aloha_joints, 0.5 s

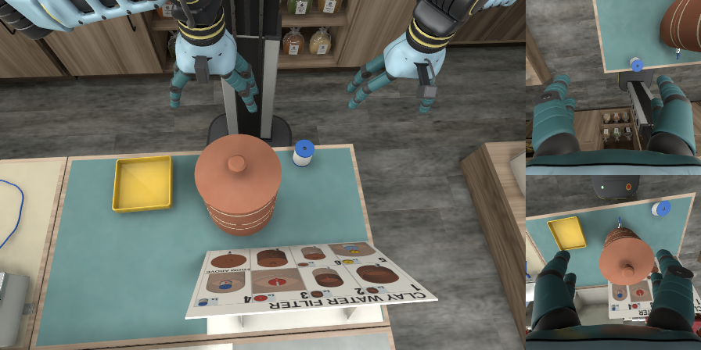R joints 80 18 -67 102 85 -111 -9, 412 -21 383, 0 0 -100, 0 100 0, 112, tips 19 -66 131, 19 66 131, -19 66 131, -19 -66 131. L joints 45 70 -31 127 -92 111 -41, 375 292 358, 0 0 -100, 0 -100 0, 112, tips 19 66 131, 19 -66 131, -19 -66 131, -19 66 131. Torso joints 864. Base. Camera 747 65 818, -40 1 -92, -5 100 3
[0.784, 1.221, -0.543, 2.218, -1.610, 1.932, -0.713, 1.00, 0.019, 0.066, 0.131, 0.019, -0.066, 0.131, -0.019, -0.066, 0.131, -0.019, 0.066, 0.131, 1.402, 0.320, -1.170, 1.786, 1.479, -1.942, -0.155, 1.00, 0.019, -0.066, 0.131, 0.019, 0.066, 0.131, -0.019, 0.066, 0.131, -0.019, -0.066, 0.131, 0.864, 0.000, 0.000, 0.000]

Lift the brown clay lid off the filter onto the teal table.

[0.781, 1.233, -0.536, 2.237, -1.599, 1.928, -0.701, 1.00, 0.019, 0.066, 0.131, 0.019, -0.066, 0.131, -0.019, -0.066, 0.131, -0.019, 0.066, 0.131, 1.401, 0.328, -1.166, 1.809, 1.484, -1.946, -0.140, 1.00, 0.019, -0.066, 0.131, 0.019, 0.066, 0.131, -0.019, 0.066, 0.131, -0.019, -0.066, 0.131, 0.864, 0.063, 0.006, 0.114]
